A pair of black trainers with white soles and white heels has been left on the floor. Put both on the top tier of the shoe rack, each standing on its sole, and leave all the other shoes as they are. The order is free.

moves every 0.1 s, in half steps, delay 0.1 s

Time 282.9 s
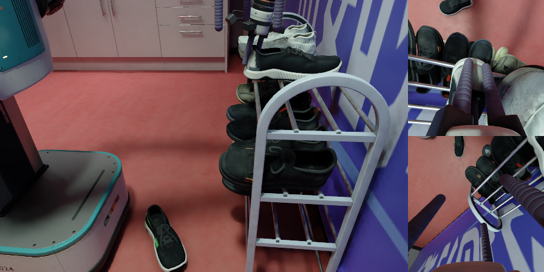C533 R522532406500600500511500599116e425456387 L533574471479598503464489593022e452479476

hold
hold
L500498500500500500515
L500498500500500500513
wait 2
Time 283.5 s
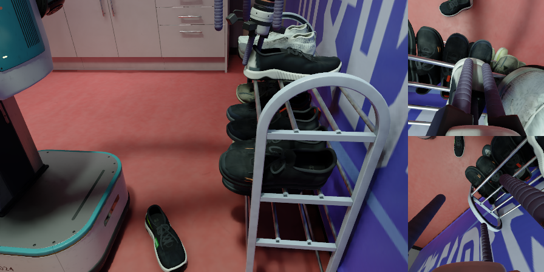C533 R522532406500600500511500599116e425456387 L533574471478597503464489593035e453480477

L498496500500500500514
L500494498500500500500
L500492498500500500517
L502482500
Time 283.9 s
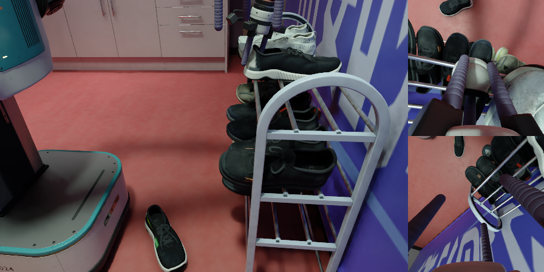C533 R522532406500600500511500599116e425456387 L533574471478598503464489593052e453480477

L504472501
L506458501
L510448501
L511440497
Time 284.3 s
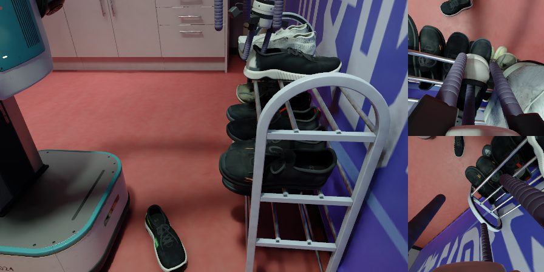C533 R522532406500600500511500599116e425456387 L535567471478597503464489593052e453480478

L510436494
L503436495
L497442497
L496464499
